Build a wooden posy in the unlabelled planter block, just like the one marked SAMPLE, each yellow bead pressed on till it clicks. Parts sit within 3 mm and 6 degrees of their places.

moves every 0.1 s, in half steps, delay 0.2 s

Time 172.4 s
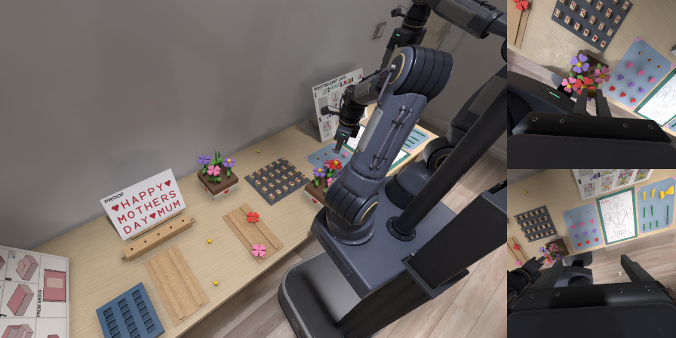C546 R637601485500600500589500546110e680556422 L589663435500600500545500589015e586555374

L452490500
L419492503500504500500
L395496505
L384500503500502500500
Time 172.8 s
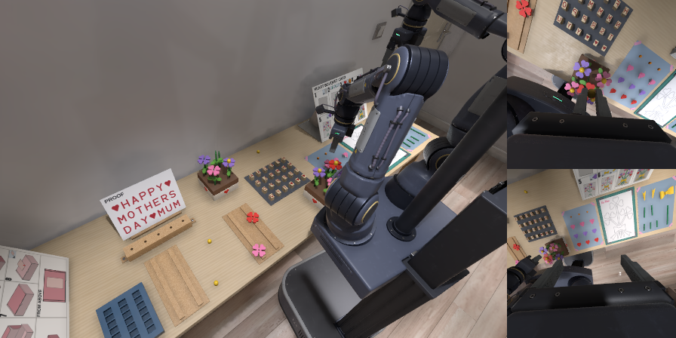C546 R637601485500600500589500546110e680556422 L583662435500600500546500589015e583555373

L381502504500502500500
L382502505502504501500
L382502505502504501500
L382502505500504503500
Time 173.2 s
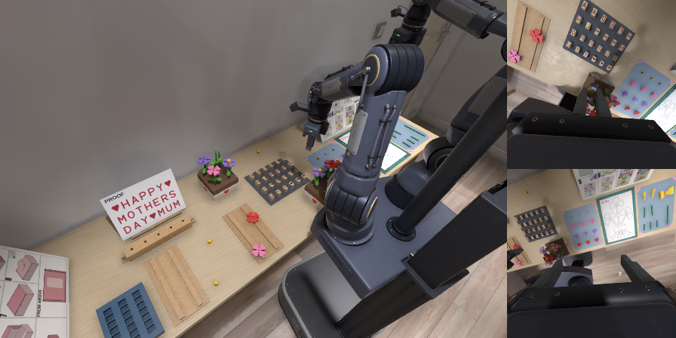C546 R637601485500600500589500546110e680556422 L560662437501600500548500588015e573555376

L382502505499504502500
L384502506
L385502504502504501500
L384502503502504501500e459522539
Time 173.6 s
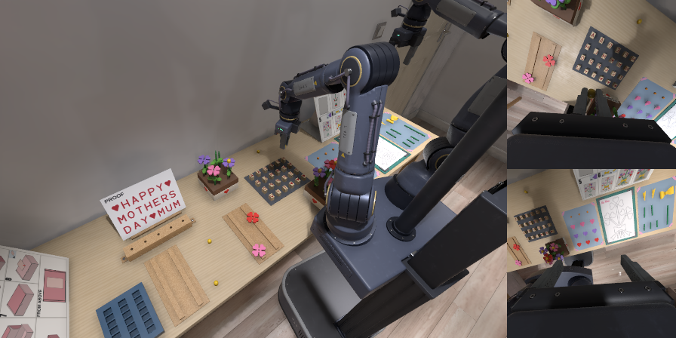C546 R637601485500600500589500546110e680556422 L535662439500600500551500586015e564557381

L385502504502504501500
L385502507500504500500
L381502506
L382502505500504500500
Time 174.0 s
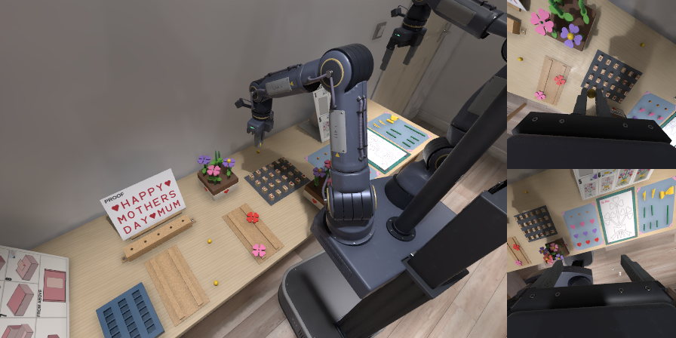C546 R636601485500600500589500546110e680556422 L514663440500600500553500585015e556561389

L384502503
L382504505502504501500
L384508506
L387520506500504503500
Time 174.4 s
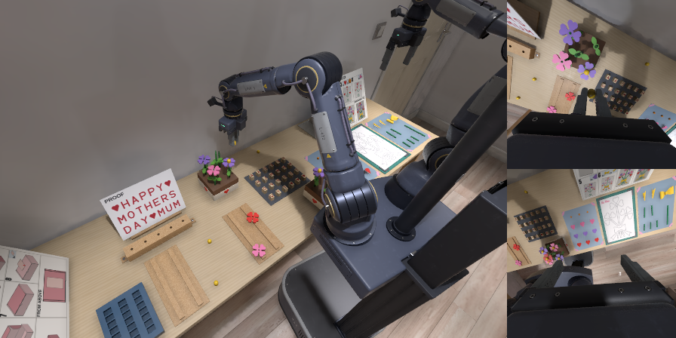C546 R636601485500600500589500546110e681556422 L487664441501600499555500584015e543569397

L397534506500504503500
L416554503502504501500
L440568502502504501500
L467566500502504501500
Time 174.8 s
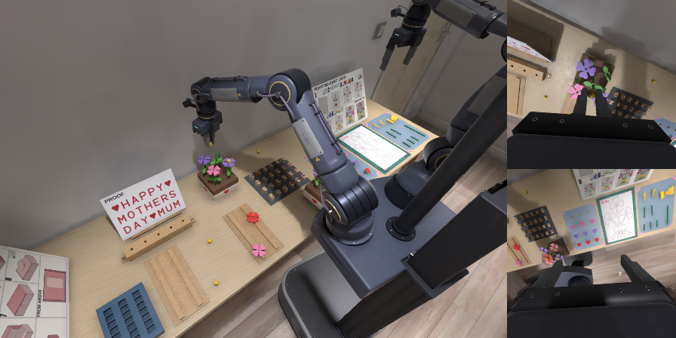C546 R636601485500600500589500546110e681556422 L464669443500600499557500582015e529583403

L490546500
L503524500
L504510501
L503502500
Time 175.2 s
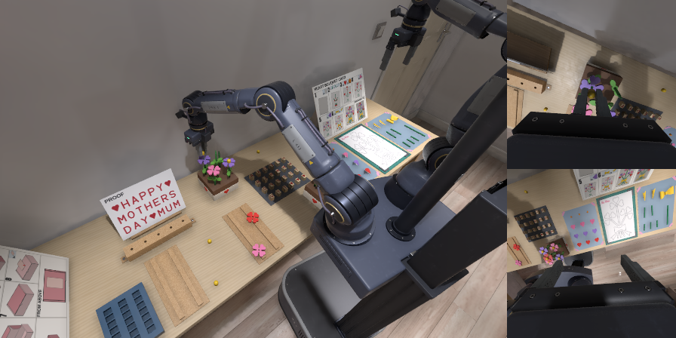C546 R636601485500600500589500546110e681556422 L458681443500600500559500581015e521593406

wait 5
L503498500
hold
L503498500
hold
hold
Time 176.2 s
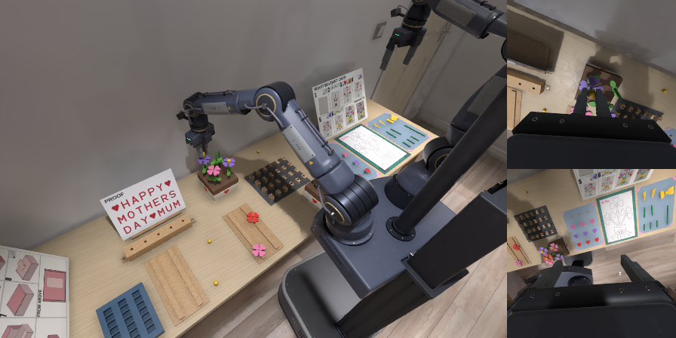C546 R636601485500600500589500546110e681556422 L458682444500600500559500581015e521594406

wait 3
L501500498
L502504497
L502508497
L502510497
L502510497
L502510497
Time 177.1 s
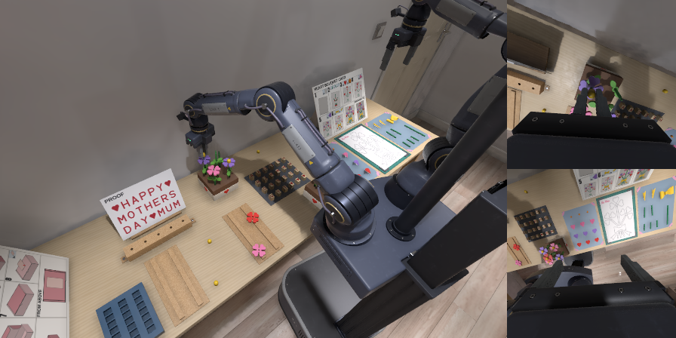C546 R636601485500600500589500546110e681556422 L459683443500600500559500581015e521594406

L502508497
L502508497
L501510498
L501510498
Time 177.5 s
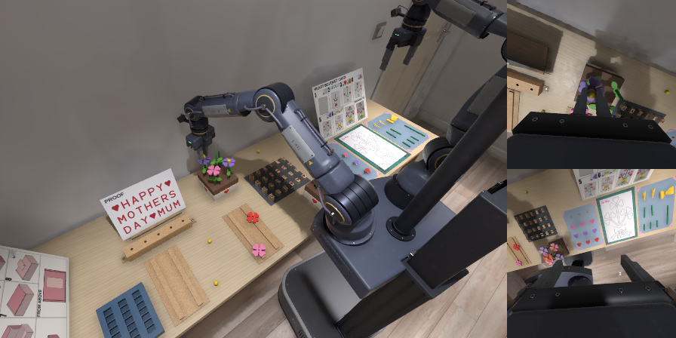C546 R636601485500600500589500546110e681556422 L459685443500600500559500581015e521595407

L501510498
L501508498
L501508498
L501508498
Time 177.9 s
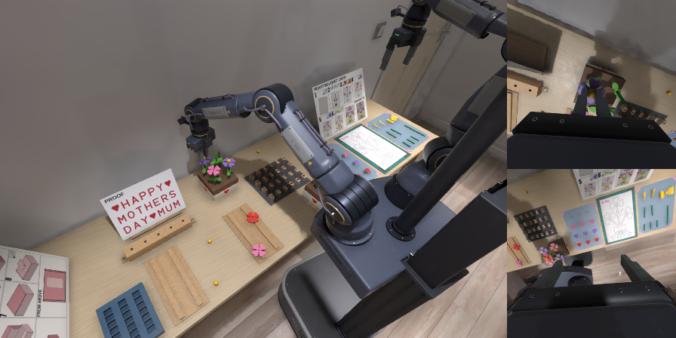C546 R636601485500600500589500546110e681556422 L459687443500600500559500581015e520596407

L502506497
L502500497
L502498497
hold
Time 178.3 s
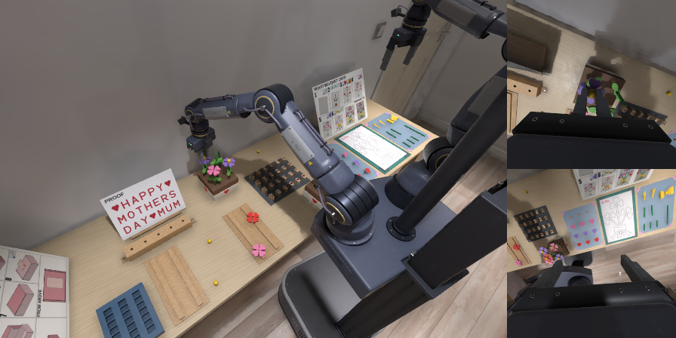C546 R636601485500600500589500546110e680556422 L459688443500600500559500581015e520596407

hold
L501498498500500500540
L501498498500500500540
L501498498500500500540
L501498498500500500540
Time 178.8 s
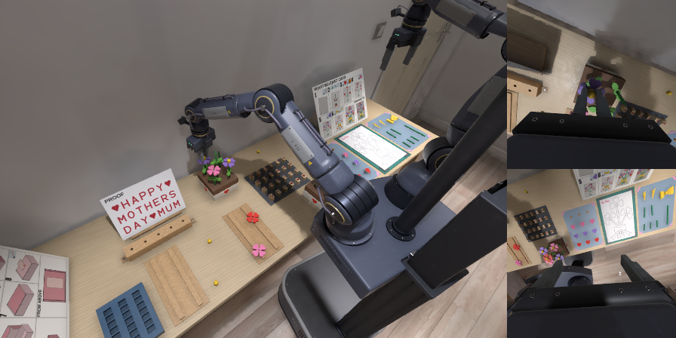C546 R636601485500600500589500546110e681556422 L459688443500600500559500581015e520596407

L501498498500500500530
hold
hold
hold
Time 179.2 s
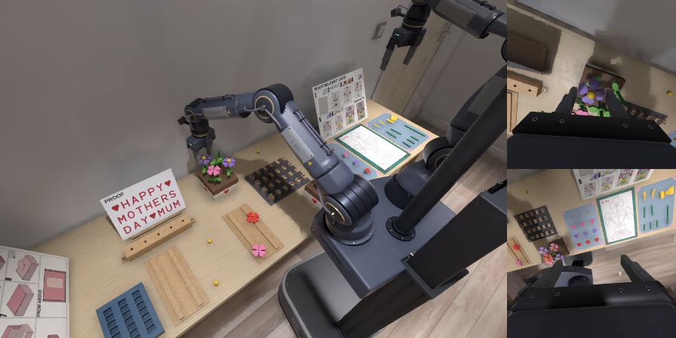C546 R636601485500600500589500546110e681556422 L459688443500600500559500581055e520596407

L501494498
L501474498e508494503
L502448497500502500500
L509418489500504500500
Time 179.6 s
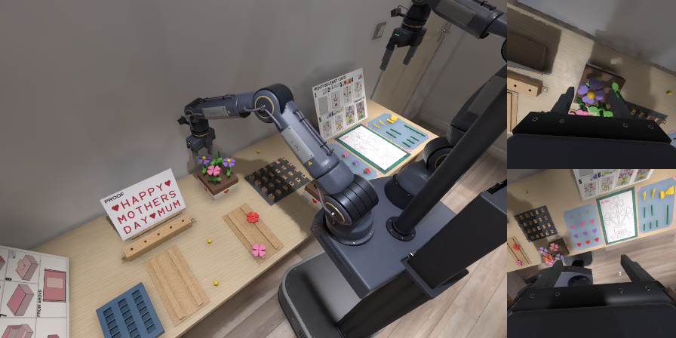C546 R636601485500600500589500546110e681556422 L459687443500600500559500581064e520596407

L520402475500506500500
L538420448500508500500
L555456426500508500500
L565500413500508500500
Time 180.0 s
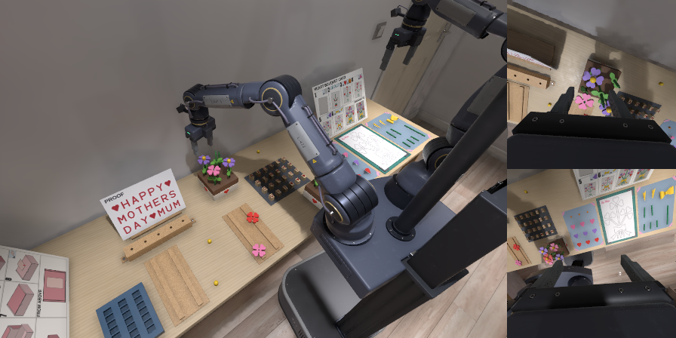C546 R636601485500600500589500546110e681556422 L461671440500600500561500579064e524588404

L567530410498506499500
L567548410498506499500
L563552412500506500500
L563552412500506500500
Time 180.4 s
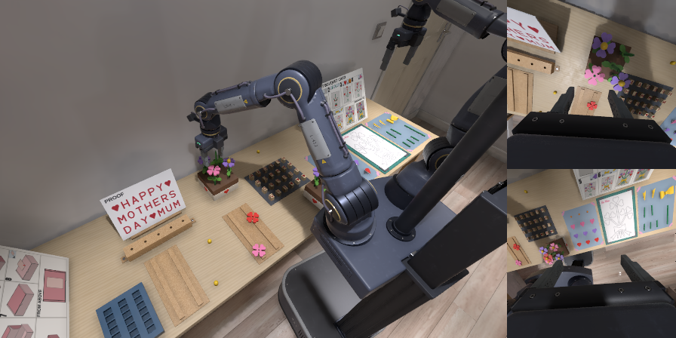C546 R636601485500600500589500546110e680556422 L474672423500600500565500576064e532573392

L562552414e511482470
L563552415498504499500
L565554413498506499500
L563554412500506500500
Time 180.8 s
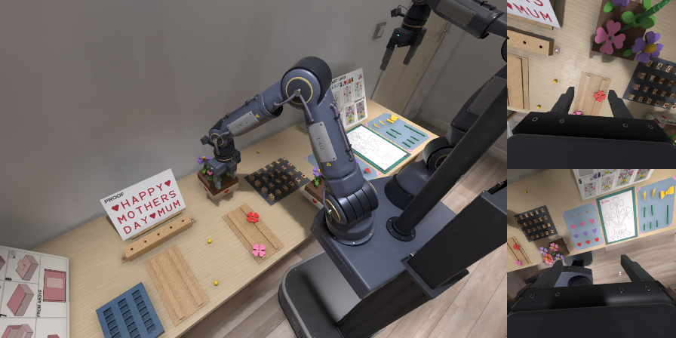C546 R636601485500600500589500546110e680556422 L486683405500600500568500573064e535568383

L563554412500506500500
L565554413
L563552415500504500500
L562554417500504500500
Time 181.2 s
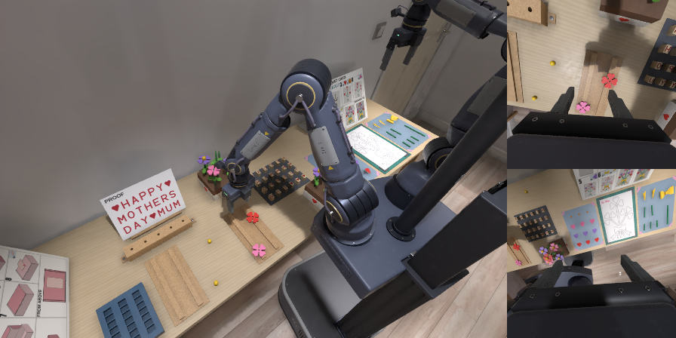C546 R636601485500600500589500546110e680556422 L499695387500600500571500570064e533566377

L561554418500504500500
L559556421500504500500
L551554431500504500500
L535548451500504500500
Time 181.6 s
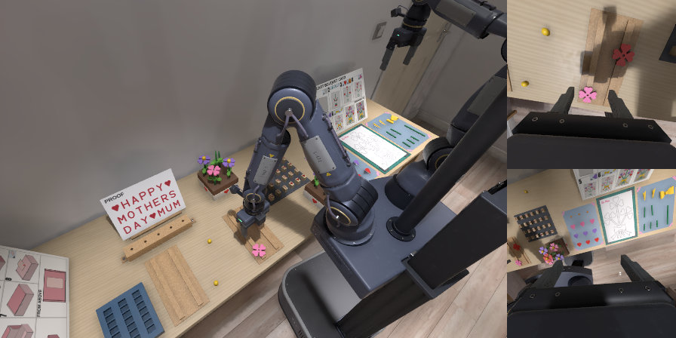C546 R636601485500600500589500546110e680556422 L511706370500600500573500568064e526570370

L520540475498504499500
L506524492
L501512498
hold
